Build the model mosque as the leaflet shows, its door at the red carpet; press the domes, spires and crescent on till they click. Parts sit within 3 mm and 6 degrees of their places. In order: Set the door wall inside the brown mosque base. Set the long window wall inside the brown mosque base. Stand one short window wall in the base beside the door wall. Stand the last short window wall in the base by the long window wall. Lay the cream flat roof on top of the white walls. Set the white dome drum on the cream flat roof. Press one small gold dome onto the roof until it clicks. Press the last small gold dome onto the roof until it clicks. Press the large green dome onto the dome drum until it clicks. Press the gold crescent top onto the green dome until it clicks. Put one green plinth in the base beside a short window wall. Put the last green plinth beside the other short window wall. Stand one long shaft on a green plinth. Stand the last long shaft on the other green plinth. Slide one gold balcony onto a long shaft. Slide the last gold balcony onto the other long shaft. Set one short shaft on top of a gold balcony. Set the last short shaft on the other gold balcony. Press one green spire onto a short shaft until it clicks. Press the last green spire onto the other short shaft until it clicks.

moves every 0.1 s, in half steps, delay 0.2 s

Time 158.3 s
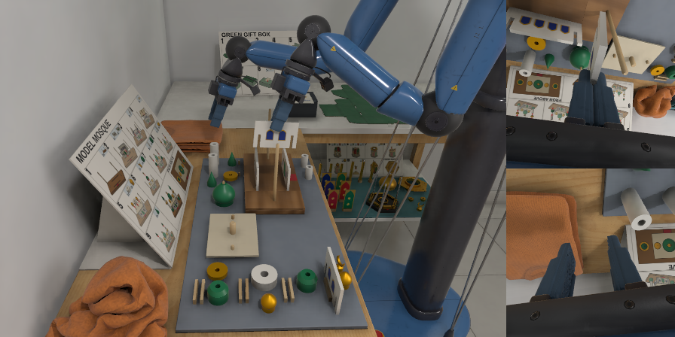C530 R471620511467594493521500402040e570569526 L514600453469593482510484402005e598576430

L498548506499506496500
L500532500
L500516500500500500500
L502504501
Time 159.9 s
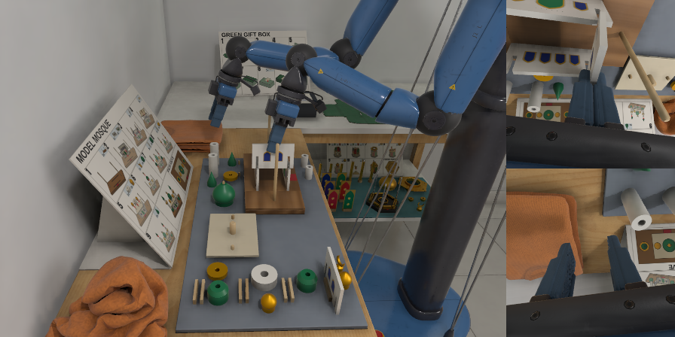C530 R471620511467594493521500402040e570569526 L513614456473595482503482402005e599576430

L502500494516500503500
hold
L500500500500500500500
hold
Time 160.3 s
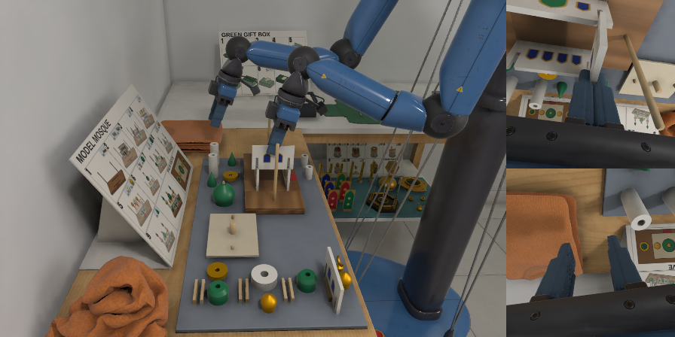C530 R471620511467594493521500402040e570569526 L513615454472596492503493400005e601577428

L500502500
L501514496506500500500
L502526494513500500500
L501530496510500501500
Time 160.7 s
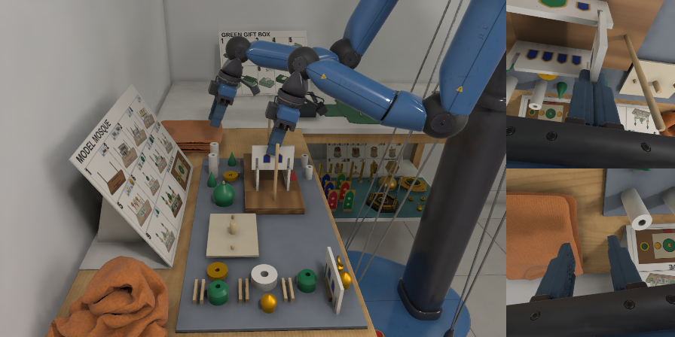C530 R471620511467594493521500402040e570569526 L513617454473596495503495400005e602577427

L503530497506500500500
L507518498
L509504499
L511500499
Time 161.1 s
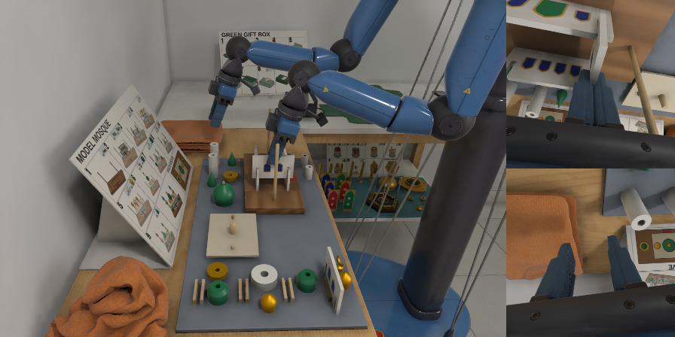C530 R471620511467594493521500402040e570569526 L514622453473596499503500400005e605577426

L513500500
L513500500
L513502500
L506504500499500497500
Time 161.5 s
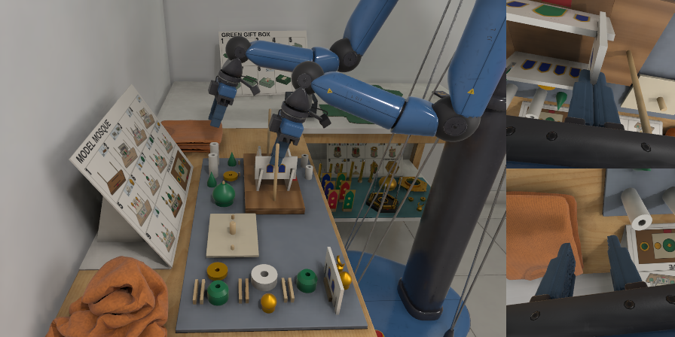C530 R471620511467594493521500402040e570569526 L516622453471596499503500400005e607577425

L500506500
L496508501
L492506499
hold
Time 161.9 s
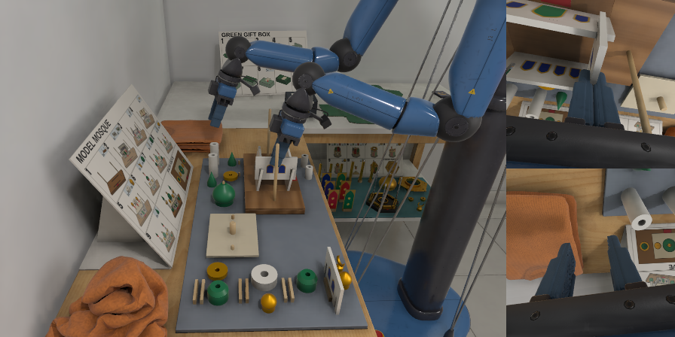C530 R471620511467594493521500402040e570569526 L515623453472596498503499400005e606577425

L498500499
hold
hold
L500510500
